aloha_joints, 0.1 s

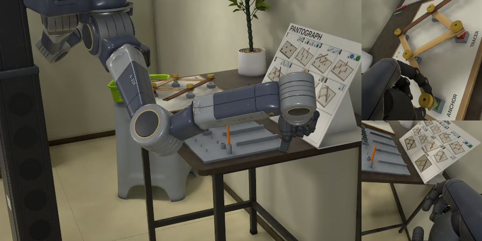R joints 87 59 -44 58 93 -109 -73, 359 -522 134, 6 30 -95, 70 67 26, 16, tips 18 25 107, 17 68 108, 6 43 74, -10 40 66, -22 39 60. L joints 80 62 -60 57 88 -89 -79, 438 522 67, 3 -1 -100, -68 73 -3, 4, tips 2 -34 124, 27 -62 125, 6 -45 69, -10 -42 62, -21 -41 56. Torso joints 503. Base. Camera -366 -1539 629, 40 86 -33, 90 -44 -6
[1.396, 1.083, -1.045, 0.995, 1.538, -1.549, -1.371, 0.05, 0.002, -0.034, 0.124, 0.027, -0.062, 0.125, 0.006, -0.045, 0.069, -0.010, -0.042, 0.062, -0.021, -0.041, 0.056, 1.512, 1.035, -0.763, 1.012, 1.626, -1.906, -1.281, 0.16, 0.018, 0.025, 0.107, 0.017, 0.068, 0.108, 0.006, 0.043, 0.074, -0.010, 0.040, 0.066, -0.022, 0.039, 0.060, 0.503, 0.000, 0.000, 0.000]

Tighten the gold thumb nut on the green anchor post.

[1.396, 1.083, -1.046, 0.994, 1.538, -1.548, -1.372, 0.10, 0.001, -0.030, 0.124, 0.027, -0.066, 0.125, 0.006, -0.045, 0.069, -0.010, -0.042, 0.062, -0.021, -0.041, 0.056, 1.512, 1.036, -0.763, 1.013, 1.626, -1.906, -1.280, 0.17, 0.018, 0.025, 0.107, 0.017, 0.068, 0.108, 0.006, 0.043, 0.074, -0.010, 0.040, 0.065, -0.021, 0.039, 0.060, 0.503, 0.000, 0.000, 0.000]
